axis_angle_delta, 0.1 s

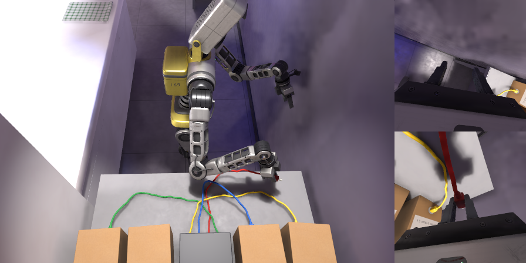R 392 -441 132, 42 -15 -90, 30 95 -2, 21. L 500 -43 180, 40 -24 -88, 19 -92 33, 60. Base. Camera 56 -951 1272, -1 55 -84, 100 3 1

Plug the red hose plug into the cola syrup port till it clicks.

right position: -5.0 -1.9 1.1; rotation: -0.11 0.16 -0.98 6.1; gripper: 0.0
base: 0.0 0.0 0.0
